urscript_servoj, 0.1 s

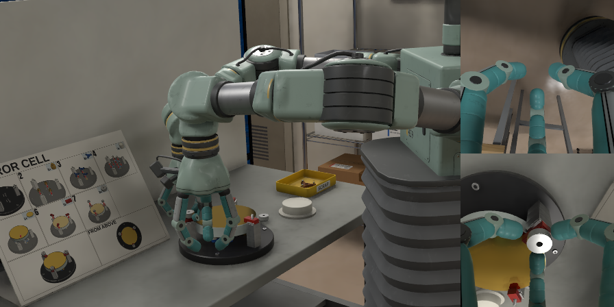R joints 97 24 -112 76 -105 87 -100, 589 -162 88, 0 0 -100, 56 -83 0, 34, tips 0 -25 133, 21 12 132, -21 12 133. L joints 113 42 -112 92 -104 100 -75, 534 264 210, 0 0 -100, 0 -100 0, 29, tips 0 23 146, 20 -11 147, -19 -11 147. Torso joints 430. Base. Camera 491 1294 647, 0 -96 -27, -100 2 -6
servoj([1.6881, 0.4263, -1.9572, 1.3219, -1.8248, 1.5099, -1.7536]) # right
rq_move(195) # right
set_thumb([0.000, -0.025, 0.133]) # right
set_index([0.021, 0.012, 0.132]) # right
set_middle([-0.021, 0.012, 0.133]) # right
servoj([1.9648, 0.7325, -1.9622, 1.5984, -1.8169, 1.7373, -1.3143]) # left
rq_move(203) # left
set_thumb([0.000, 0.023, 0.146]) # left
set_index([0.020, -0.011, 0.147]) # left
set_middle([-0.019, -0.011, 0.147]) # left
set_torso([0.430])
set_base([0.000, 0.000, 0.0000])

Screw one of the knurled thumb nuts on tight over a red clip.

servoj([1.7073, 0.4197, -1.9948, 1.3226, -1.7847, 1.4778, -2.3887]) # right
rq_move(197) # right
set_thumb([0.000, -0.023, 0.133]) # right
set_index([0.020, 0.011, 0.132]) # right
set_middle([-0.019, 0.011, 0.133]) # right
rq_move(202) # left
set_middle([-0.020, -0.011, 0.147]) # left
set_base([0.000, 0.000, 0.0003])
